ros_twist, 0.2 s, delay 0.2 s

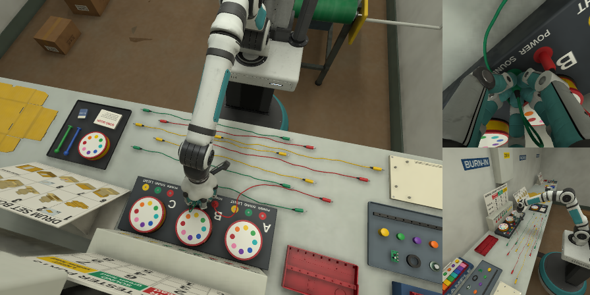R 701 -25 64, 28 -2 -96, 96 -6 28, 5, tips 0 -12 145, 11 -2 146, 4 9 146, -5 9 146, -10 -3 147. Base. Camera 808 116 819, -37 -15 -92, -24 97 -6

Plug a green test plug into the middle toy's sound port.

twist: {linear: {x: 0.004, y: 0.000, z: 0.014}, angular: {x: 0.00, y: 0.00, z: 0.00}}
gripper: {position: 0.007}
thumb: {thumb_x: 0.000, thumb_y: -0.018, thumb_z: 0.008}
index: {index_x: 0.026, index_y: -0.008, index_z: 0.011}
middle: {middle_x: 0.015, middle_y: 0.023, middle_z: 0.013}
ring: {ring_x: -0.013, ring_y: 0.023, ring_z: 0.013}
little: {little_x: -0.025, little_y: -0.010, little_z: 0.013}
cmd_vel: {linear: {x: 0.000, y: 0.000}, angular: {z: 0.00}}
